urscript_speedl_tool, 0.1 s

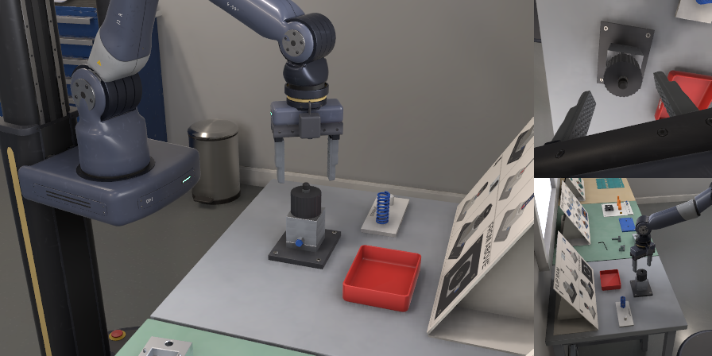R 56 431 995, 0 100 0, 100 0 9, 73. Base. Camera 1423, -1 40 92, 100 2 0

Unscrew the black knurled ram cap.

speedl(in_tool([0.001, 0.002, 0.132, 0.00, 0.00, 0.00]), a=5)
rq_move(103)
set_base([0.000, 0.000, 0.00])
